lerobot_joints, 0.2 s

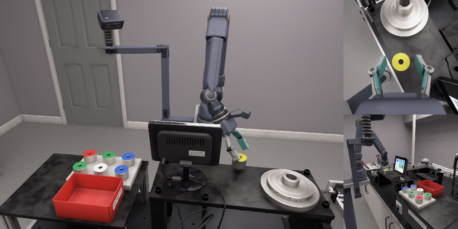R joints -5 7 -10 143 70 38 51, 410 103 74, 27 54 -80, 90 -44 0, 70. Camera 1149 -33 565, -89 -13 -43, -14 99 -1
{"j1.pos": -5.2, "j2.pos": 6.5, "j3.pos": -10.5, "j4.pos": 142.8, "j5.pos": 69.6, "j6.pos": 38.2, "j7.pos": 51.3, "grip.pos": 73}

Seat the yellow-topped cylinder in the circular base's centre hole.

{"j1.pos": -4.6, "j2.pos": 11.4, "j3.pos": -9.5, "j4.pos": 143.9, "j5.pos": 77.9, "j6.pos": 36.9, "j7.pos": 41.8, "grip.pos": 38}
